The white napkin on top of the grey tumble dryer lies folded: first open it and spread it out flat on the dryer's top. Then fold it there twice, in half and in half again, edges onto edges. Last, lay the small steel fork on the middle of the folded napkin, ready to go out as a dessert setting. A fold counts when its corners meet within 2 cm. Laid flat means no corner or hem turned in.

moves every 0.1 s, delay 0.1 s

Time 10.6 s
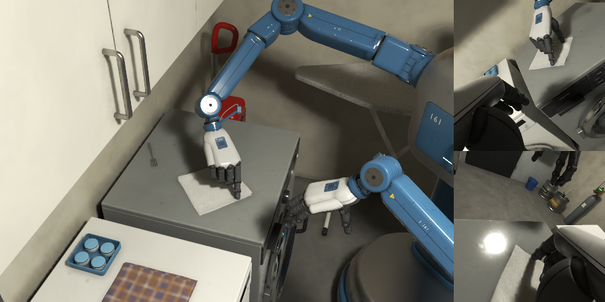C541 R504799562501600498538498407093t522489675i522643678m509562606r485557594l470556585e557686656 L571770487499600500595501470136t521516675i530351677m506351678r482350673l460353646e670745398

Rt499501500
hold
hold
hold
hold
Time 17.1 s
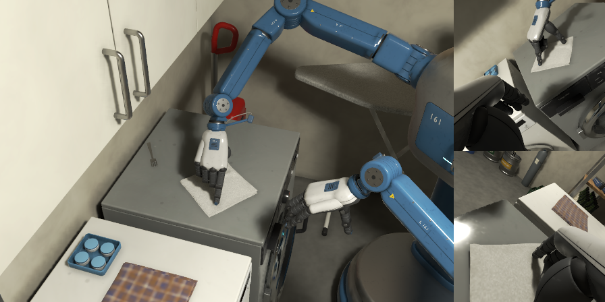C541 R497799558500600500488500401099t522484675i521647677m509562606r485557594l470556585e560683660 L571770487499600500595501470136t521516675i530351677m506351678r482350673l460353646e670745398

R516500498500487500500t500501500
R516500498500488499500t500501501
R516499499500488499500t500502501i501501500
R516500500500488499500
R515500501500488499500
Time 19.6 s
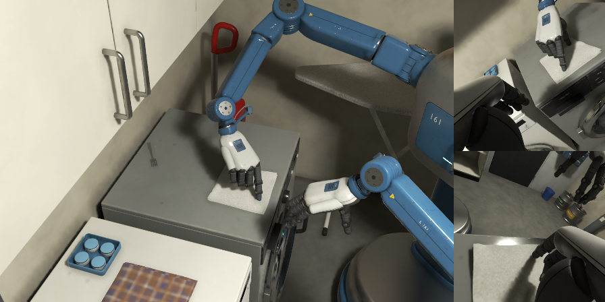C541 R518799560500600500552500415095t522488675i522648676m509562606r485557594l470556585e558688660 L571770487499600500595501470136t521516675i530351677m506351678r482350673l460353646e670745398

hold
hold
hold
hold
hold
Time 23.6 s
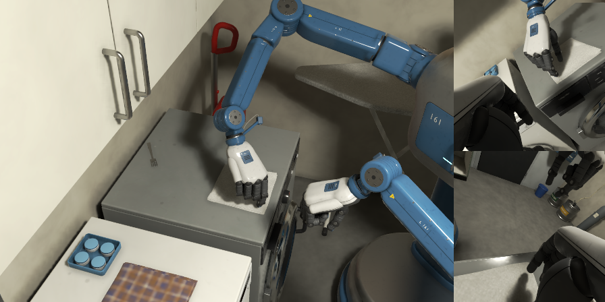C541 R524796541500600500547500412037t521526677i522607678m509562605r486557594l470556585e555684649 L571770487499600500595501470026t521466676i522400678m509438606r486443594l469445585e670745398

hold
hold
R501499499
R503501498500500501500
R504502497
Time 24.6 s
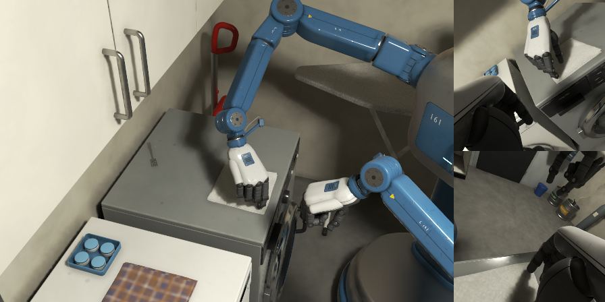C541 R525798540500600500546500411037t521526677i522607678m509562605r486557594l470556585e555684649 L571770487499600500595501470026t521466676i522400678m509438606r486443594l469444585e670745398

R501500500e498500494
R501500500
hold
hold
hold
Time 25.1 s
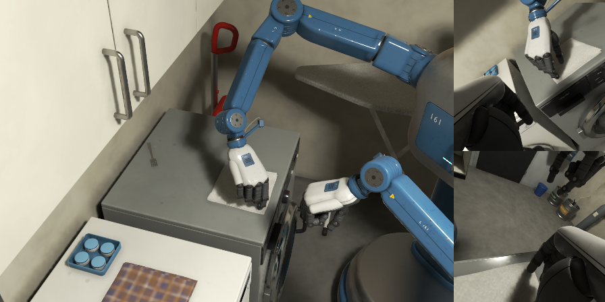C541 R525798541500600500546500411037t521526677i522607678m509562605r486557594l470556585e555684648 L571770487499600500595501470026t521466676i522400678m509438606r486443594l469444585e670745398

hold
hold
hold
Rt500501500i500501500
Rt500505500i500497500
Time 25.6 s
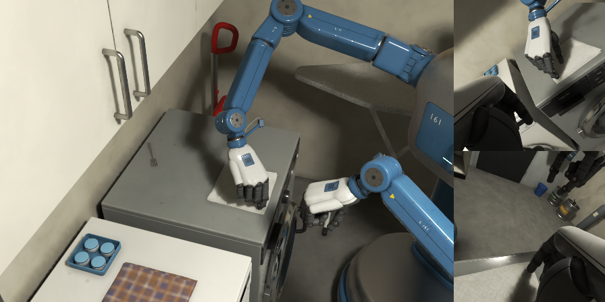C541 R525798541500600500546500411037t521526677i522607678m509562605r486557594l470556585e555684648 L571770487499600500595501470026t521466676i522400678m509438606r486443594l469444585e670745398

Rt500506500i500496500
Rt500505500
Rt500503500i500496500
hold
Ri500501500
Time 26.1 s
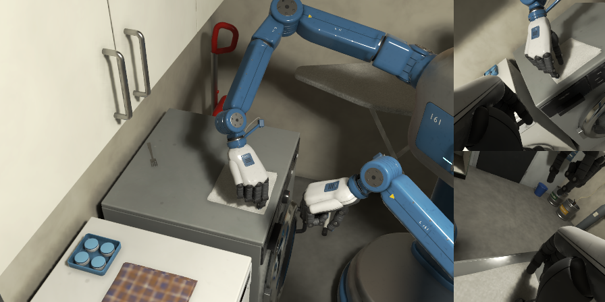C541 R525798541500600500546500411029t521532677i522603678m509562605r486557594l470556585e555684648 L571770487499600500595501470026t521466676i522400678m509438606r486443594l469444585e670745398

Rt501511498i501491499m500500498r500500498l500500498
Rt501519496i501482497m500500495r500500496l500500496
Rt501519496i501481496r500500496l501500496
Rt499490502i498507502m500500503r500500502l500500502
Ri498514503m500500503r500500503l500500503
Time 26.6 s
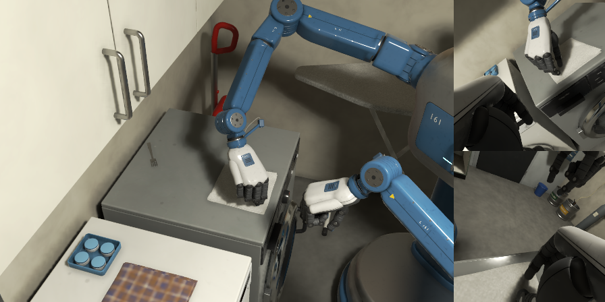C541 R525798541500600500546500411003t522550673i523586675m509562600r486557590l470556581e555684648 L571770487499600500595501470026t521466676i522400678m509438606r486443594l469444585e670745398

Rm500500503r500500503
Rm500500502l501500501
hold
Rt500499500
Rt500496500i500504500
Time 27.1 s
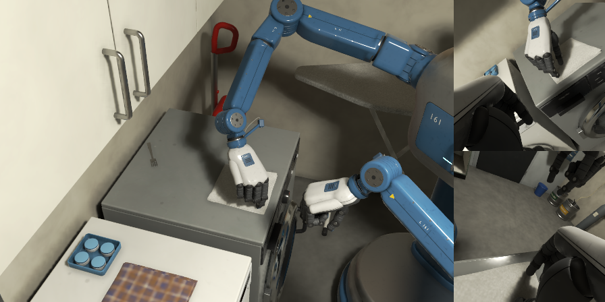C541 R525798541500600500546500411026t521533677i521600678m509561606r486557593l470556584e555684648 L571770487499600500595501470026t521466676i522400678m509438606r486443594l469444585e670745398

R502499500501500501500t500493500i500507500
Rt500493500i500507500
R501499499
Ri500503500
hold
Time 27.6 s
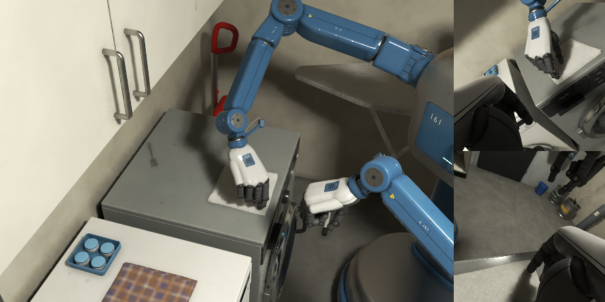C541 R525798541499600501546501411037t521526677i521607678m509561606r486557593l470556584e555683647 L571770487499600500595501470026t521466676i522400678m509438606r486443594l469444585e670745398

hold
hold
Rt500504500i500498500
Rt500506500i500495500
hold
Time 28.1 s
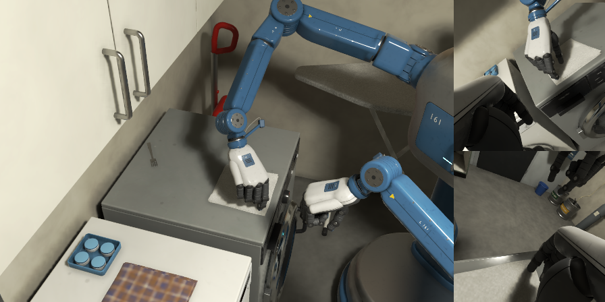C541 R525798540499600501546501411037t521526677i521608678m509561606r486557593l470556584e555683647 L571770487499600500595501470026t521466676i522400678m509438606r486443594l469444585e670745398

Rt500503500i500495500
Rt500503500m500500499
Rt501513498i501488498m500500496r500501497l500500497
Rt502521495i502480495m500499495r500500496l501500496
Rt501515497i501485497m500500495r500500496
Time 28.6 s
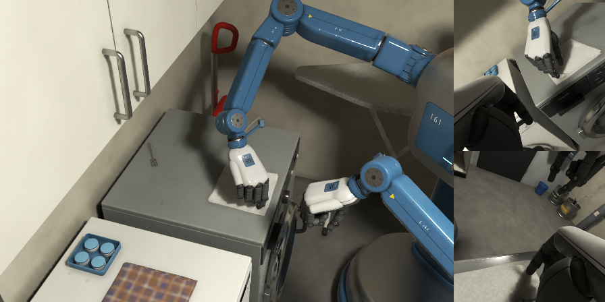C541 R525798540499600501546501411028t521533677i522602678m509561605r486557593l470556584e555683647 L571770487499600500595501470026t521466676i522400678m509438606r486443594l469444585e670745398

Rt499488502i498510502m500500503r500500503l500500503
Ri498515504m500500503r500500503l500500503
Rm500500503r500500503
Rm500501502l500500501
hold
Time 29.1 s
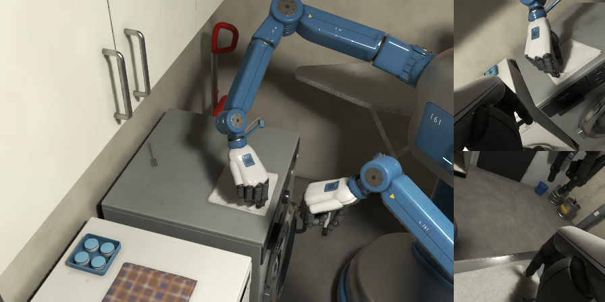C541 R525798540499600501546501411026t521533676i522600678m509561603r486557593l470556584e555683647 L571770487499600500595501470026t521466676i522400678m509438606r486443594l469444585e670745398

Rt501507500i500496500
Rt501509500i500492500
Rt500506500i500490500
Rt500504500i500494500
Rt500503500i500496500
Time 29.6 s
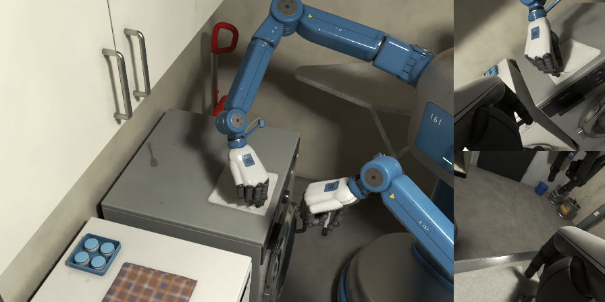C541 R525798540499600501546501411017t522540677i522594678m509562605r486557593l469556585e555683647 L571770487499600500595501470026t521466676i522400678m509438606r486443594l469444585e670745398

Rt500504500
Rt500507498i501489497m500500499r500501499l501500499
Rt501515496i503481495m500499495r500500496l501501496
Rt500499500i500502500m499500501r500500501l501500500
hold
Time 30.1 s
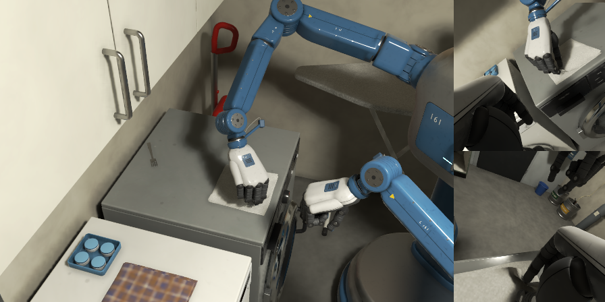C541 R525798540499600501546501411005t522546675i523584677m509562604r486557593l470556584e555683647 L571770487499600500595501470026t521466676i522400678m509438606r486443594l469444585e670745398

hold
Rl500500501
hold
Rt500501501i500500501
Rt500504501i500497501
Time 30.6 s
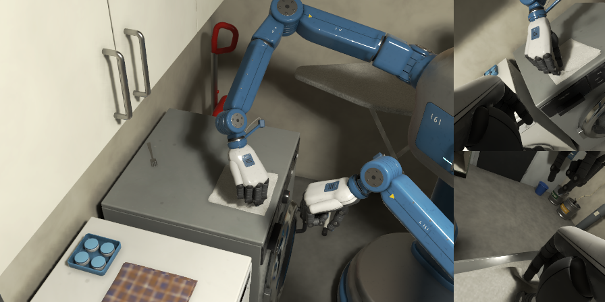C541 R525798540499600501546501411010t522544676i522588678m508562606r486557594l470556585e555683647 L571770487499600500595501470026t521466676i522400678m509438606r486443594l469444585e670745398

Rt500505500i500496500
Rt500506500i500494500
Rt499505500i500494500
Rt499505500i500495500
Rt500505500i501494500
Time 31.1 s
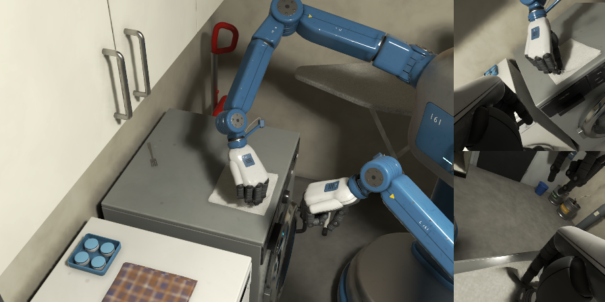C541 R525798540499600501546501411001t522550677i523582679m508562606r486557594l470556585e555683647 L571770487499600500595501470026t521466676i522400678m509438606r486443594l469444585e670745398

Rt500506500i501494500
Rt500506500i501493500
Rt500506500i501493499
Rt500506499i501494498
Rt500505499i500496499
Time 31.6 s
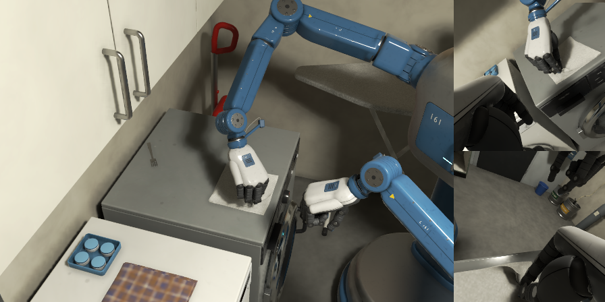C541 R525798540499600501546501411000t521557678i524574679m508562606r486557594l470556585e555683647 L571770487499600500595501470026t521466676i522400678m509438606r486443594l469444585e670745398

Rt501509497i501491497m500500498r500500498l500500498
Rt502514495i503485495m501499495r500500496l501500496
Rt502517494i503482494r500500496
Rm500500495r500500496l501501496
Rm500500495r500500496l501501496
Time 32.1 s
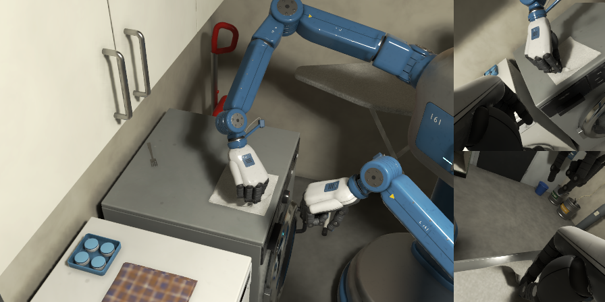C541 R525798540499600501546501411000t521558677i524573679m509561602r486557591l470556582e555683647 L571770487499600500595501470026t521466676i522400678m509438606r486443594l469444585e670745398

Rt502519494i503483494m500500496r500500496
Rm500500496r500501496l500501497
Rm500500496r499501496l500501497
R500495500i503484494m500500496r499501496l500501497
R499489501500501500500m500501496r499501497l500501497
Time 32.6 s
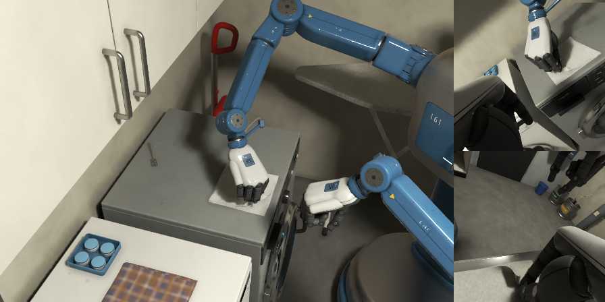C541 R525798540499600501546501411000t520557678i524572678m509561594r486557584l470558576e555683647 L571770487499600500595501470026t521466676i522400678m509438606r486443594l469444585e670745398

R497482501500503500500t502518494i502484494r500502498
R495479502500504500500i502484494m500502498r500502498l500501498
R492476503500506500500m500502498l500501499
R489474504500508500500t502517494r499502499
R485472505500511500500i502484494r499502499
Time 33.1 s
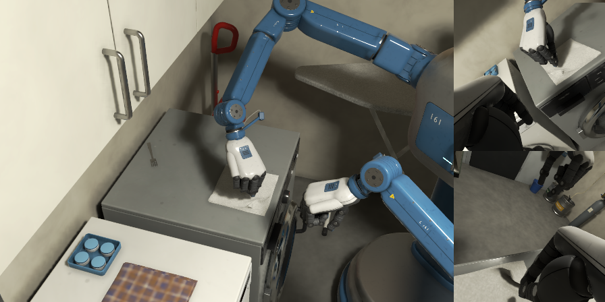C541 R522791541499600501542501409000t520558677i524573678m509563590r486559580l469559572e557679650 L571770487499600500595501470026t521466676i522400678m509438606r486443594l469444585e670745398

R480472506501514500500t501502499i499501500m500498506r500499505l501498504e507483502
R476473507501516500500m500498510r500498508l501497507e507482501
R473476508500518501500i500499500m500498511r500498509l501497508e506487503
R472480509500519501500t501505499i501496499e504495506
R471484509500519501500m500500502r500500502e503496503
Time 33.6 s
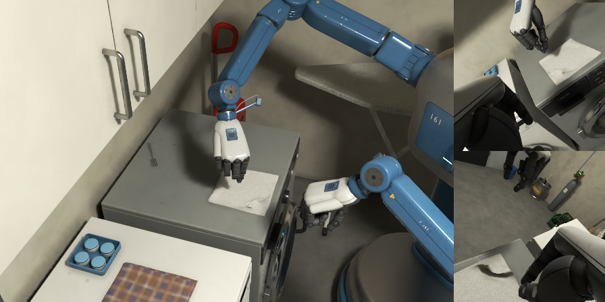C541 R510776545500600500514500401000t521557677i524575679m509562599r486558588l469556579e562671655 L571770487499600500595501470026t521466676i522400678m509438606r486443594l469444585e670745398

R471487509500519501500t501504499i500497499
R472490509501519501500t501503499i500498499m500500501r500500501
R472493508501520501500r500499501l501500501e500495495
R472496508500520501500t501504498i501496499
R472500509500519501500t501505498m500500499r500500499l501500499e498495490
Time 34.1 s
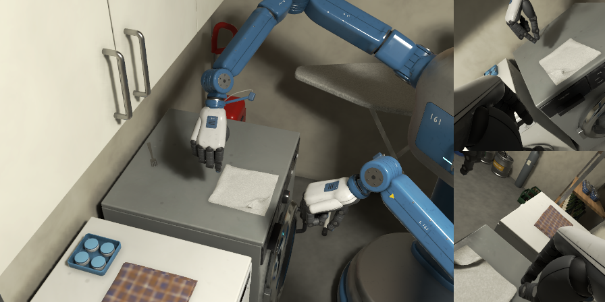C541 R493770550501600500477501403000t521558677i524576679m509561602r486558590l470556582e564667656 L571770487499600500595501470026t521466676i522400678m509438606r486443594l469444585e670745398

R471501509501519502500m500501497r500501497l500501498e497494486
R471504508501520502500m500501496r500501497l500501497e496493482
R472507508501520502500t501504499r500501497e495495480
R472511509501519502500
R472516509501519502500e491498473
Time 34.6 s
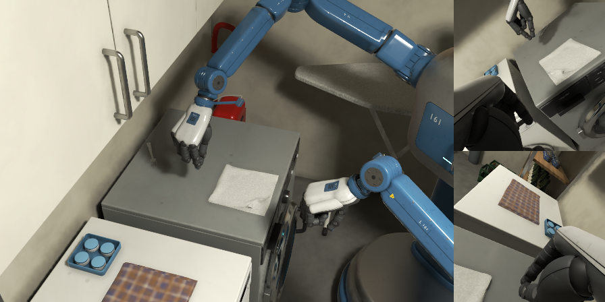C541 R477772556501600500443500418000t521558677i524575679m509562598r486558587l469557579e563664651 L571770487499600500595501470026t521466676i522400678m509438606r486443594l469444585e670745398

R474519508501518502500e490500470
R477521507500516501500e489503469
R481522505501514502500i500497499e489507472
R486522504501511502500e490510477
R491520503501507502500e491511481
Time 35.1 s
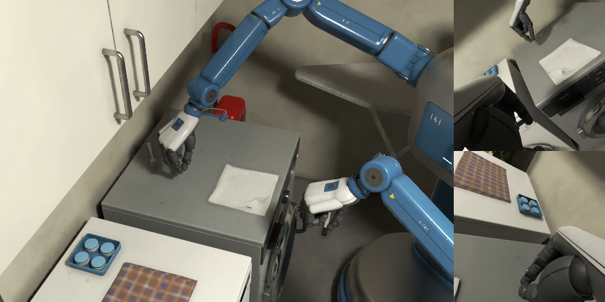C541 R463782560501600500420501439000t521558677i524575679m509562598r486559587l469557579e559664639 L570770487499600500595501470026t521466676i522400678m509438606r486443594l469444585e670745398

R495517502501505501500t501504498e491513486
R497511500m500500499e493511490
R500505500500501501500l501500499e495508493
Re497504495
Rt501504499
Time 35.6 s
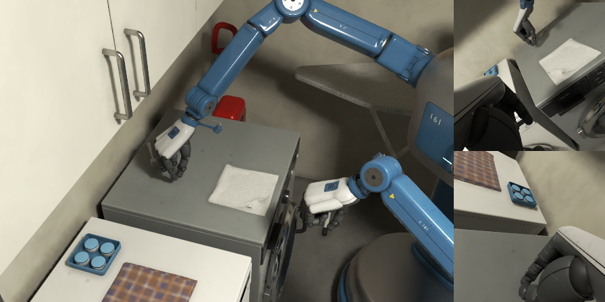C541 R459790561501600500416501446000t521557676i524575679m509562597r486559587l470557579e557668635 L571770487499600500595500470026t521466676i522400678m509438606r486443594l469444585e670745398

hold
R508498498500496501500t500500499i500501500m500500501l500500501
R518497494500489501500t500487501i498518503m500499504r500500503l500499502
R528495492500483500500t500475500i498525501m500499507r500497505l500499506
R534493491500479500500t500473500i498525499m500500507r500497505
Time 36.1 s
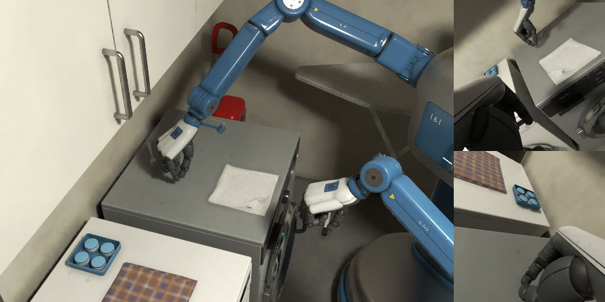C541 R462790560500600500420500440000t521554676i523580680m509562599r486559587l470556579e557668639 L571770487499600500595501470026t521466676i522400678m509438606r486443594l469444585e670745398

R538493490500476500500t500484500m500500503r500500503
R542493488499473499500m500500501r500501502
R544492487499471499500r500501502l501500501e501527524
R545492487499471498500e500516511
R547493485499471498500t501501500e498516506
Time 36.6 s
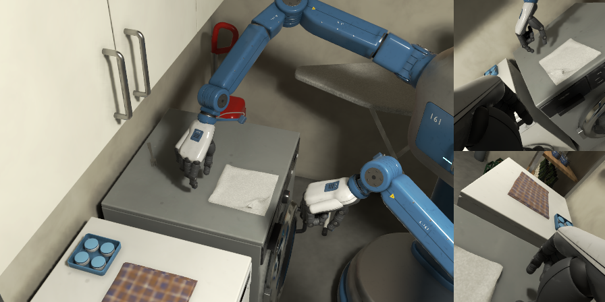C541 R480788555498600501450500413034t521528677i521605679m509562605r486557593l470556584e560679657 L571770487499600500595501470026t521466676i522400678m509438606r486443594l469444585e670745398

R547495485499470498500e496515501
R546497486500471498500e495513497
R546500486500472498500e493514493
R545505487500474498500e492508487
R541508488500477497500e491507484
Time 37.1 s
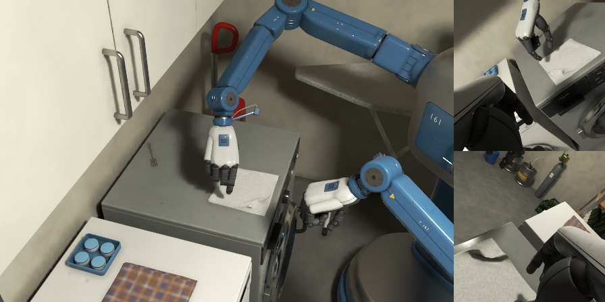C541 R506786547497600501507501400033t521529677i521605679m509562605r486557594l470556585e559684660 L571770487499600500595501470026t521466676i522400678m509438606r486443594l469444585e670745398

R536510489500480498500e491510485
R531512492500484498500e492510486
R526511494500487498500e493506486
R521508494500490499500e493504485
R513504496500494499500e495502488
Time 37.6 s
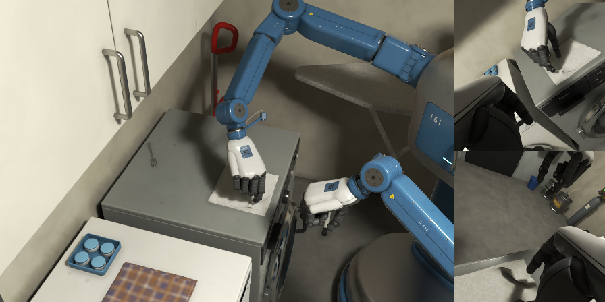C541 R524792542498600501541501409033t521529677i521605679m509562605r486557594l470556585e557685654 L571770487499600500595500470026t521466676i522400678m509438606r486443594l469444585e670745398

R506502499500497499500e497502493
R502499500
hold
Ri500499500
R502500500t500504500i500495500
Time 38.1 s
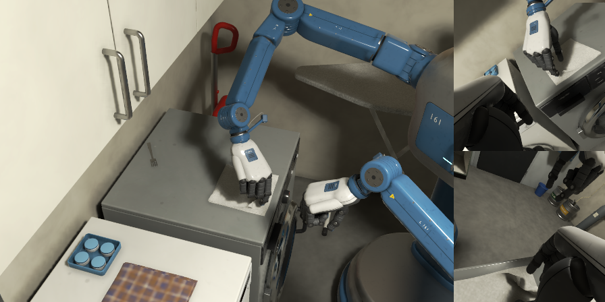C541 R527793541499600500546501411033t521529677i521605679m509562605r486557594l470556585e556685652 L571770487499600500595501470026t521466676i522400678m509438606r486443594l469444585e670745398

R502501500t500505500i500494500
R502503500t500505500i500494500
R501504500t500504500e497501492
R501504500t500504500e497500492
R501503499t500504499i500495499r500500499l500500499e497500492
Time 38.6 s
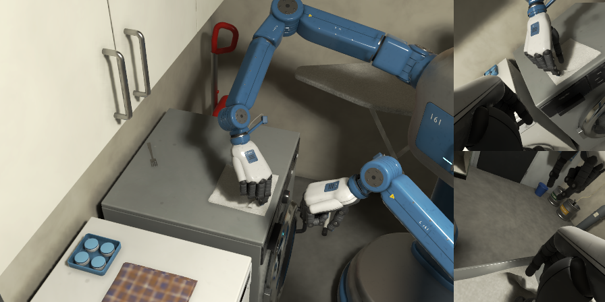C541 R527795541499600500546501411024t522534677i522599679m509562605r486557594l470556585e556685652 L571770487499600500595501470026t521466676i522400678m509438606r486443594l469444585e670745398

R502504500t500501500i500499500r499500500
R502504500
R501503500
R501502500e497502493
Rt500501500l501500500e498500494
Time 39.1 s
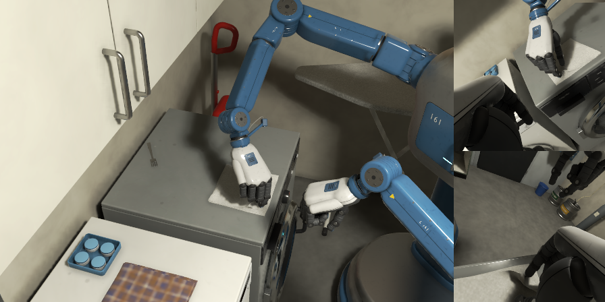C541 R527798541499600501546501411021t522537677i522597679m509562605r485557594l470556584e555685650 L571770487499600500595501470026t521466676i522400678m509438606r486443594l469444585e670745398

hold
R502499500
Ri500499499
R501499500
Ri499499500r501500500
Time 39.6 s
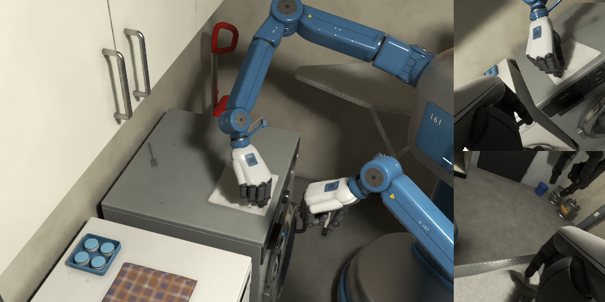C541 R527798541499600500546501411020t522538677i522597679m509562605r485557594l470556584e555685650 L571770487499600500595501470026t521466676i522400678m509438606r486443594l469444585e670745398

Ri499500500
hold
R501499500501500500500i500499500
hold
hold
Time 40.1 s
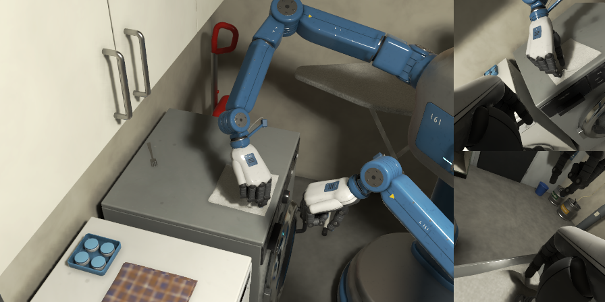C541 R527798541499600501546501411019t522538677i521596678m509562605r486557594l470556584e555685649 L571770487499600500595501470026t521466676i522400678m509438606r486443594l469444585e670745398

hold
Rt500502500i500496500
Rt500505500i500494500
Ri500493500
Rt499504500i500493500
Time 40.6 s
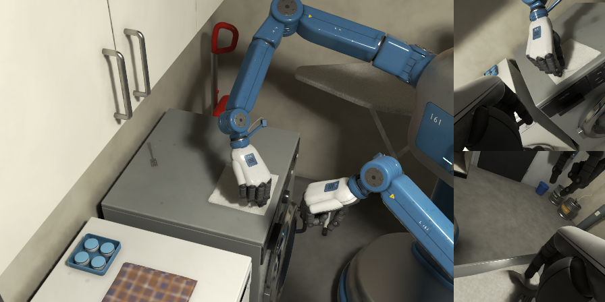C541 R527798541499600501546501411016t522540677i522593679m509562605r486557594l470556584e555685649 L571770487499600500595501470026t521466676i522400678m509438606r486443594l469444585e670745398

Rt499504500
Rt500504500
Rt500504499i501493498
Rt500502500i500499499
hold
